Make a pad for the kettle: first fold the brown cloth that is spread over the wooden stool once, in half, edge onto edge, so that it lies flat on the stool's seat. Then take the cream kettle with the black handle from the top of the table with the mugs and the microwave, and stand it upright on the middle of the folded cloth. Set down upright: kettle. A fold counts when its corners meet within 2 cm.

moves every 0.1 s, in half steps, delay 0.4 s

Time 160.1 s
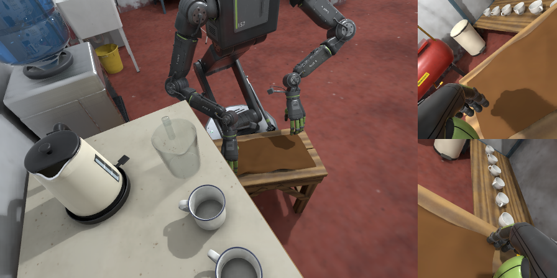C549 R503718392500600504492504400095t515493624i521602625m504603626r487602622l472601604e444650458 L575710435500600501490499599080t515501624i521405625m504406625r487406621l473406607e633628495

R498478580498498500500e478488545
R499482561
R500488543500498500500
R500494522
hold
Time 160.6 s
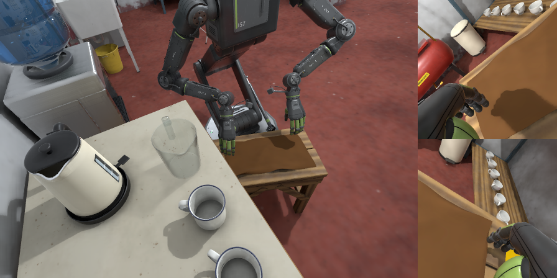C549 R502708413500600502495502400094t515493624i521602625m504602625r487602622l472601604e435647471 L575710435500600501490499599080t515501624i521405625m504406625r487406621l473406607e633628495

hold
hold
hold
R500502480496500503500t500505500i500493500m500494500r500495500l500496502
R500502457493498505500t500511500i500487500m500488500r500489500l500491504
R504502440493498507500t500511500m500488500r500489500l500491504
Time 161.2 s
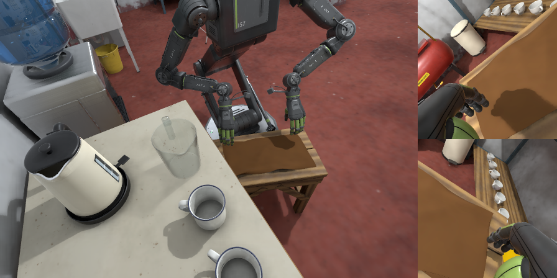C549 R502705423500600501496501400094t515492624i521602625m504602625r487602622l472601604e432646477 L575710435500600501490499599080t515501624i521405625m504406625r487406621l473406607e633628495

R502504433492498510500t500510500i500489500m500488500r500489500l500492503
R504506430492496510500t500510500i500488500m500488500r500489500l500487502e521510458
R504504430491496508500t500511500i500488500m500488500r500489500l500486501e519508456
R502504431489498508500t500510500i500488500m500488500r500488500l500488500e521506460
R502504431490498510500t500509500i500488500m500488500r500488500l500490499
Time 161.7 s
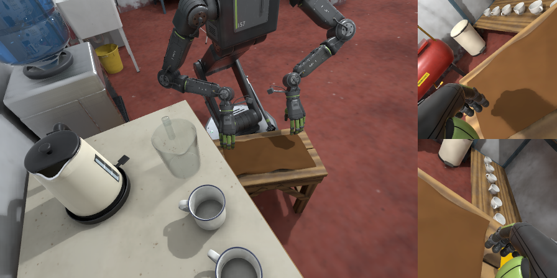C549 R502706413495600497497496400071t516503625i521589625m504590625r488591622l472593608e435647473 L575710435500600501490499599080t515501624i521405625m504406625r487406621l473406607e633628495

R504504432489496508500t500509500i500488500m500488500r500488500l500489500
R504504430489496508500t500510500i500494500m500495500r500494500l500495500
R502504435491498508500i500499500m500498500r500494500l500495500
R504506440493500505500t500509498i500494499m500497499
R502508445492500503500t500504500i500498500m500497500
